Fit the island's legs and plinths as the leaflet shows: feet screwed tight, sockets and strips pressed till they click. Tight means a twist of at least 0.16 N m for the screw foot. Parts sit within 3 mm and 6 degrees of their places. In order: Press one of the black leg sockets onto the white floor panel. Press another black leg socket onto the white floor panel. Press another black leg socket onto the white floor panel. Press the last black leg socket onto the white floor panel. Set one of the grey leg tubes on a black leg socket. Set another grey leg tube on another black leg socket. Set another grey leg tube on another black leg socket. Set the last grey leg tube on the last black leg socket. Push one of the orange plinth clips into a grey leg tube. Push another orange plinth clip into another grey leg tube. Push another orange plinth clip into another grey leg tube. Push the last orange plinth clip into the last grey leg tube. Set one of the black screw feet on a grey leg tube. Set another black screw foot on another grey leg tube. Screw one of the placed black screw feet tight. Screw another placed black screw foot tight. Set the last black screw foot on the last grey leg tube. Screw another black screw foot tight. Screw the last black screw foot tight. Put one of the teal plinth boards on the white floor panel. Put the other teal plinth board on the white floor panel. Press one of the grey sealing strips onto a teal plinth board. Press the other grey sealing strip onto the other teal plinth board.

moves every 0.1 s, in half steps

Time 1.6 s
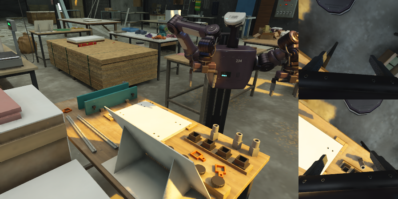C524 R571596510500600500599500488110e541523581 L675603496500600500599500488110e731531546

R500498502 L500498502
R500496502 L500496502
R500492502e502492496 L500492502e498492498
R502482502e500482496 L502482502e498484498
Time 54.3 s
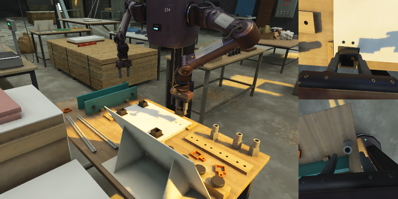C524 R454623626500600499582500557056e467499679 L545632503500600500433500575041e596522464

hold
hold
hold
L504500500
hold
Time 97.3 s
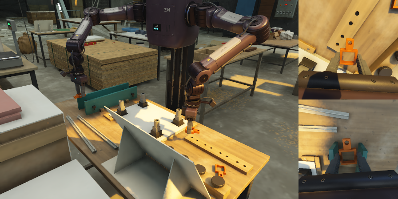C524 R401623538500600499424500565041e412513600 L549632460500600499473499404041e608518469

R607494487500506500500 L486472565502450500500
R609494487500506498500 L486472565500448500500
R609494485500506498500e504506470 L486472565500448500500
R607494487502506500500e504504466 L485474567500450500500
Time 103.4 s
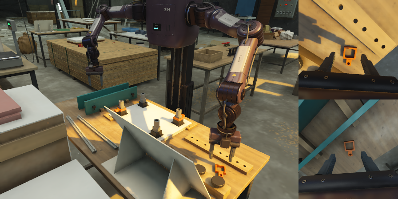C524 R409625587500600500401500486065e421510645 L574640415500600500597500477065e603523467

R491500515500494502500 L509502485
R500498504500498500500
hold
hold
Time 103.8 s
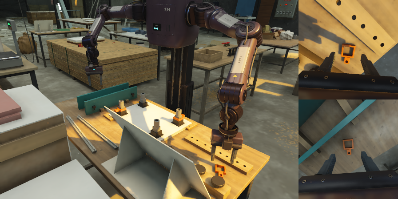C524 R408624588500600500401500484065e422510646 L575640414500600500597500478065e601524467

hold
hold
R500500500
hold
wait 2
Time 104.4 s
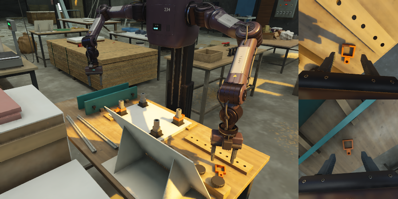C524 R408625587500600500401500484065e422510645 L575640414500600500597500478065e601524467

R500538502 L502516500500502500500
R500576502e479522458 L500534500500504500500
R502590502e479534453 L498542500500506500500
R502586502e483538453 L500538498
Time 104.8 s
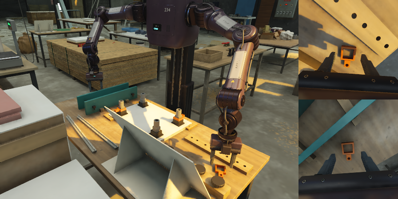C524 R408638588500600500401500484065e418514638 L574646414500600500597500475065e597528466

R502574504e489536461 L502528500
R502556504 L502518504
R502528502 L502508504
L502500502
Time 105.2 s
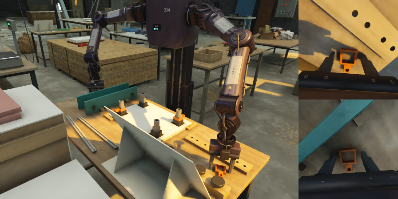C524 R408651588500600500401500484065e417520632 L574651414500600500597500474065e595531466

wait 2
R500500502500500500460 L500498502500500500460
R500500502500500500460 L500498502500500500460
R502500502500500500460 L502498502500500500460
L502498502
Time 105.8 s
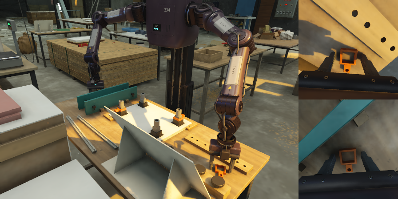C524 R408651588500600500401500484065e417521632 L574651414500600500597500475065e594531466

hold
R500498500500500500460 L502498502500500500460
R500498500500500500460 L500498502500500500460
L500498502500500500490
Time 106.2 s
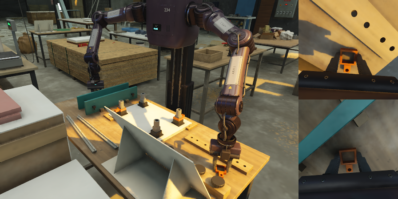C524 R408651588500600500401500484041e416521632 L575651414500600500597500475041e594531466

R502494502 L500494502500500500490
R502464502 L502466502500500500490
R502430502 L496438506498502500500
R510406501500512500500 L472442528500508500500
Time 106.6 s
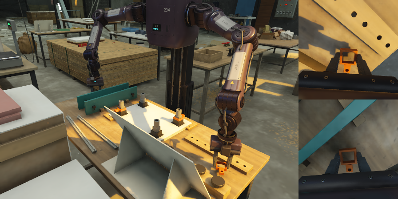C524 R408643587500600500401500484041e418517637 L574644414501600500597499474041e599526466

R524400496500526500500 L445462550500514500500e514474499
R545412487500534500500 L432472560500516500500e506480498
R566430476500536498500 L430472559500518500500e502486498
R586456470502534498500 L430474559502518500500
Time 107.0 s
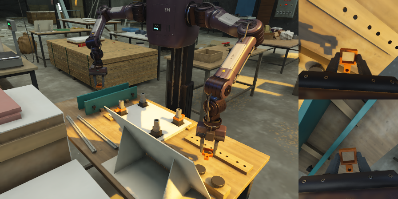C524 R418624584500600499400500507041e422511646 L560637426501600499593499462041e603521467

R600478467502532500500 L430472559502518500500
R605492465500530500500 L430472559500518500500
R605496465500530500500 L430472559500518500500
R605496465500530500500 L432472562500518500500
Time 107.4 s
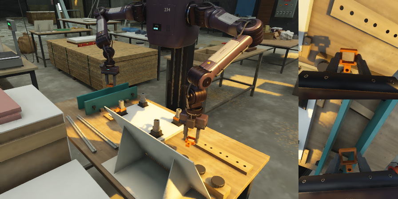C524 R440621576500600500405500531041e418514637 L545631439501600500587499450041e600521466

R605494465500528500500e472526410 L432472560500516500500e471498486
R605494465498528498500e477530396 L430474559500516500500e459498487
R603496465500530498500 L430474559502518500500
R605496465500530500500 L432474562502518500500
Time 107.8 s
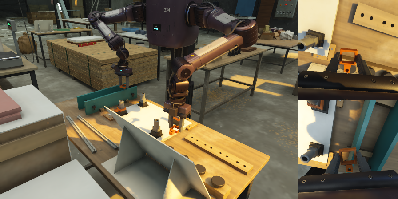C524 R463620568500600500414500550041e413522615 L529625452501600500579500439041e593521463

R605496465500530500500e511544360 L432476560500518500500
R607496465500530500500e529528342 L430480561500518500500
R601498465500530500500e543508337 L432482560500516500500
R582498471500524500500e547496367 L445486548500512500500
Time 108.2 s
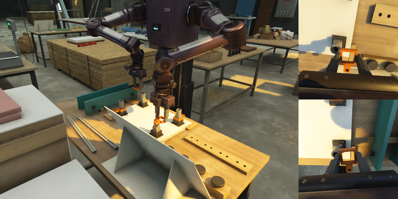C524 R485619560500600500427500568041e419528581 L513621465501600500570499429041e581522461

R559498482500516500500e542492409 L462490536500510502500
R532498494500510500500e521494455 L481494521
Re505496488 L493498510
hold
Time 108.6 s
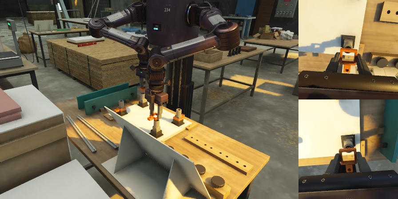C524 R493619557500600500433500574041e425527568 L508620469500600500567500426041e576523460

R500500502 L500498504
R498502500 L502500504
R490508495 L507508509
R485516491 L513516515500500498500
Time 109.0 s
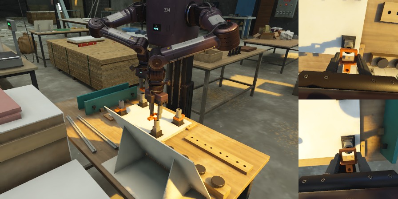C524 R492620556500600500433500574041e424527569 L509620470500600500567500426041e576524460

R488520495 L509520513
R496520500 L503520508
R500520502498502500500 L502518504
R502520502 L500520502
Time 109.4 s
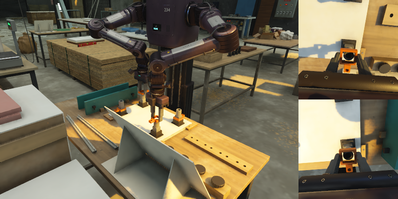C524 R491625555500600500433500574041e424529571 L510625472501600500567500426041e576526461

R502528502 L500528500
R500536502 L502534502
R500538502 L500538502
R500540502 L500538502e486512503
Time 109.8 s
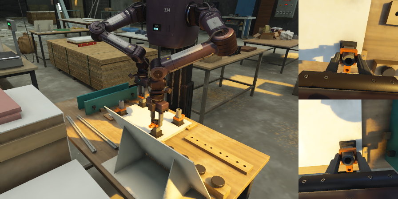C524 R491632555500600500433500575041e425533572 L510633471501600500567500426041e574529462

R500540502 L502538502
R500536502 L500534502
R500522502 L500522504
hold
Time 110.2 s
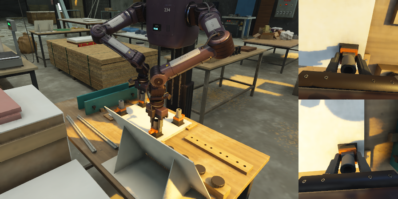C524 R491639555500600500433500575041e426537573 L510639471501600500567500426041e573532463

hold
R500502502500500500527 L502504502500502500527
hold
L502504502500500500500
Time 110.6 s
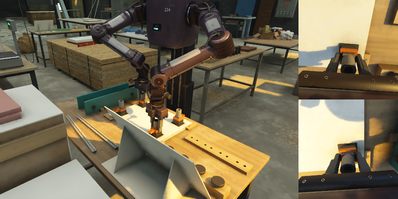C524 R491639555500600499433500575041e426537573 L510639471500600500567500425041e573532463

hold
hold
hold
hold
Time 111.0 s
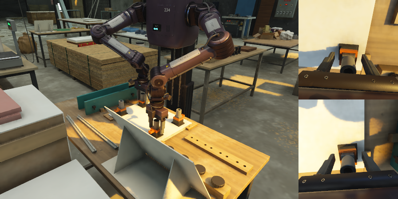C524 R491640555500600500433500575068e426537573 L510640471501600500567500426068e573532463

hold
R500490502 L500488502
R500452500 L500450502
R498414502500498500500e485452491 L500414500
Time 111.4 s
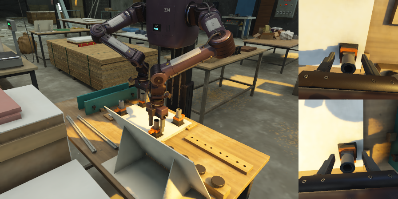C524 R491635555500600499433500575068e425535573 L510636471500600500567500426068e574530462

R483410511500488500500 L504416494
R461428519500476500500 L507438486500502500500
R434458532502460500500 L510464471500506500500
R411482540502446500500 L513484457500510500500
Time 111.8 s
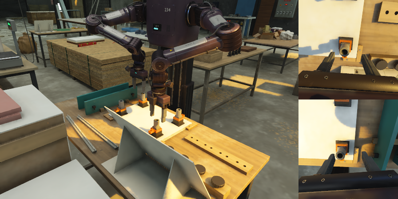C524 R482620559500600500421500561068e417522581 L511622467500600500565500424068e579524461

R401494543500440500500e457456637 L516498445500512498500
R399496545500440500500e474472657 L518504439500512500500
R401496547500438500500e495482662 L522510437500512500500e504490498
R401494547500436500500e510476649 L524514439500512500500
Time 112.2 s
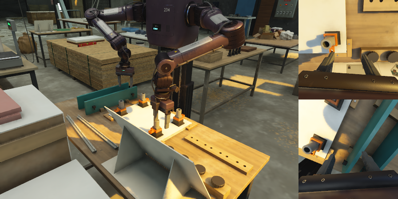C524 R460619568500600500402500520068e412515614 L515623454500600501558500419068e581521461

R401494545500438500500e525480630 L520514437498512500500
R399496543500438500500e535488611 L520518435498512500500
R399496545500436502500 L518518437500512500500
R401494543500438502500 L520520441500512500500
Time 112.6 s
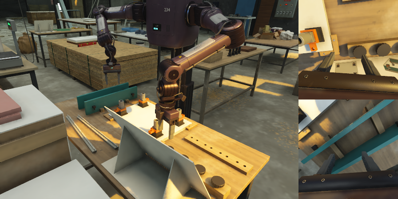C524 R438618578500600500404500472068e419511640 L519627440501600500550500413068e580521460

R413494538500446500500 L517516453498508502500
R434496530500458500500 L514510467498506500500
R465498518500476502500 L507504482500504500500
hold
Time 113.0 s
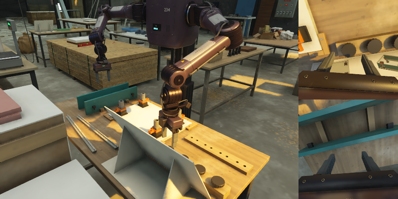C524 R423617585500600500417500444068e424510649 L522629432500600500545500411068e579522460

hold
hold
hold
hold
L504498500
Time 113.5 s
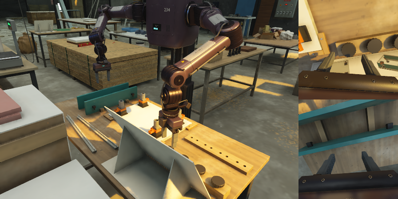C524 R423617584500600500417500444068e424510649 L522629432500600500545500411068e579522460

hold
hold
L502500502
R502498500
L502504502
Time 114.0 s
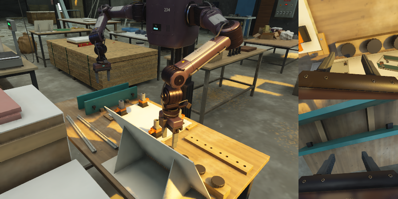C524 R423617584500600500417500444068e424510649 L522630432500600500545500411068e579522460

L504530502
L504556502
L504552502
L502536502
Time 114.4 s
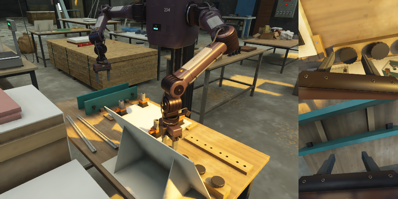C524 R423617584500600500417500444068e424510649 L522640432500600500545500411068e576527461

L502518502
hold
hold
L502498500500500500460
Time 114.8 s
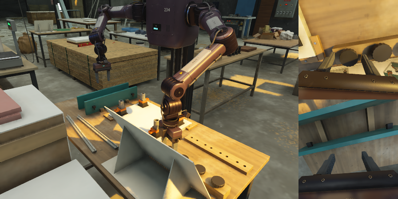C524 R423617584500600500417500444068e424510649 L522641432500600500545500411068e575528462

L502498500500500500460
L502498500500500500460
hold
hold
L502498502500500500460
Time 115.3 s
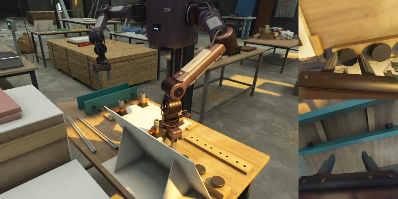C524 R423617584500600500417500444068e424510649 L522641432500600500545500411047e575528462

L502498502500500500460
L502498502500500500490
L502492502500500500490
L502452500500500500490e514472495
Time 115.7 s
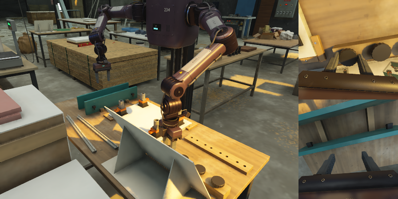C524 R423617584500600500417500444068e424510649 L522639432501600500545500411046e575528462

L500412504e529452492
L491408521500500500500e522458493
L475426540500502500500e510472497
L460444561500506500500e490482495
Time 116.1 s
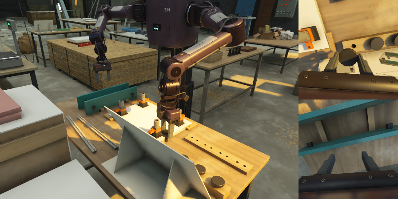C524 R423617584500600500417500444068e424510649 L518621438500600500544500410046e581519460

L447458577500506500500
L442466586500506500500
L440472588502506500500
L440478590502506500500
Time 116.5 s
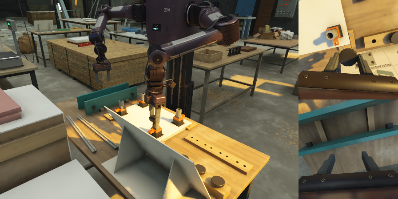C524 R423617584500600500417500444068e424510649 L505614456500600500540500408046e575518459

L442486592500506500500e438502500
L440490592500508500500e430502503
L438494592500508500500e421492507
L440498592502506500500e417494512
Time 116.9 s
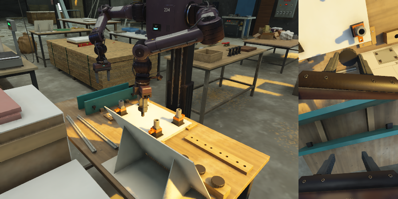C524 R423617584500600500417500444068e424510649 L491613477500600500535500406046e560518460

L440496590502506500500e415492518
L442498590500506500500e408488526
L440496590500506500500
L442496592500506500500
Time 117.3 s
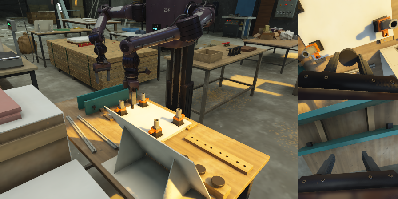C524 R423617584500600500417500444068e424510649 L477612497501600500531500405046e541517466

L442496592500506502500e411492548
L440496590500508502500e412484554
L440496588500508502500e420500561
L442496590502506500500e423510569
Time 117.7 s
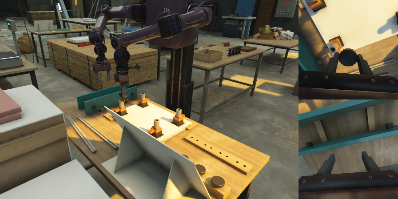C524 R423617585500600500417500444068e424510649 L463612517500600500526500403046e522516477

L446496585502506500500e435508568
L468496552500504502500
L493498518
hold
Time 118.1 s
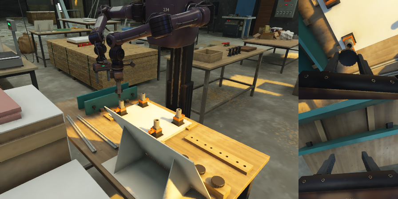C524 R422617585500600500417500444068e424510648 L457612527500600500523500403046e514517487

hold
hold
hold
L512510503
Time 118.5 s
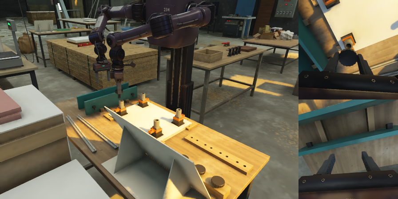C524 R423617584500600500417500444068e424510648 L457612526500600500524500403046e514517487

L520522503500502500500
L516528501
L508528499
L504528500
